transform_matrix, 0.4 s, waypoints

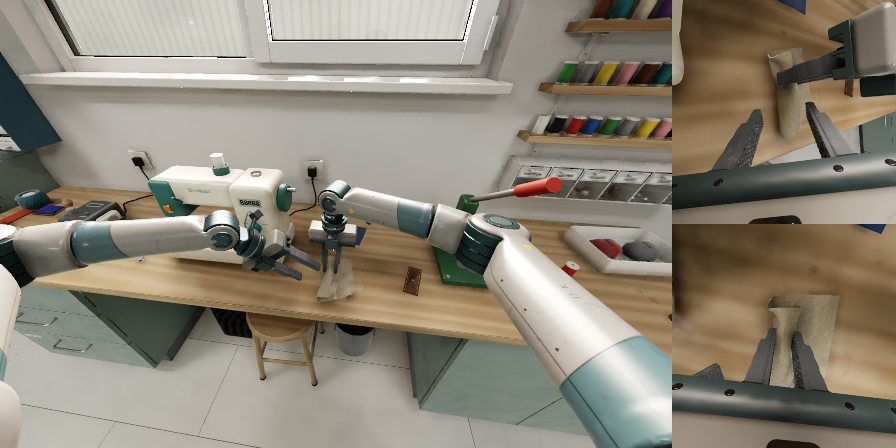R 640 88 29, 0 7 -100, 3 -100 -7, 23. L 580 147 75, 28 -61 -74, 2 -77 64, 62. Base. Camera 142 13 588, 79 9 -61, 11 -99 0
right matrix: 1.000 0.030 0.003 0.640 0.029 -0.997 0.067 0.088 0.005 -0.067 -0.998 0.029; gripper: 0.023
left matrix: 0.960 0.023 0.278 0.580 0.195 -0.766 -0.612 0.147 0.199 0.642 -0.740 0.075; gripper: 0.062
base: 0.000 0.000 0.000

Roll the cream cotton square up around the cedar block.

right matrix: 1.000 0.024 -0.019 0.640 0.030 -0.868 0.496 0.076 -0.005 -0.496 -0.868 0.027; gripper: 0.019
left matrix: 0.961 0.022 0.275 0.586 0.193 -0.768 -0.611 0.136 0.197 0.640 -0.742 0.075
